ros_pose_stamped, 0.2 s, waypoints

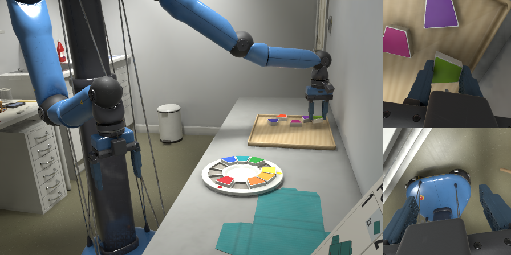R 439 -142 87, 0 0 -100, 0 -100 0, 94. L 387 726 49, 0 0 -100, 65 76 0, 40. Camera 1193 -393 474, -80 51 -32, 55 83 -6
right_pose: {position: {x: 0.4385, y: -0.1418, z: 0.0874}, orientation: {x: -1.000, y: 0.001, z: 0.000, w: 0.000}}
right_gripper: {position: 0.0940}
left_pose: {position: {x: 0.3874, y: 0.7259, z: 0.0490}, orientation: {x: 0.344, y: 0.939, z: -0.001, w: 0.002}}
left_gripper: {position: 0.0403}

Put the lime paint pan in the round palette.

right_pose: {position: {x: 0.4385, y: -0.1420, z: 0.0874}, orientation: {x: -1.000, y: 0.001, z: 0.000, w: 0.000}}
left_pose: {position: {x: 0.3877, y: 0.7231, z: 0.0677}, orientation: {x: 0.348, y: 0.938, z: -0.001, w: 0.002}}
left_gripper: {position: 0.0344}
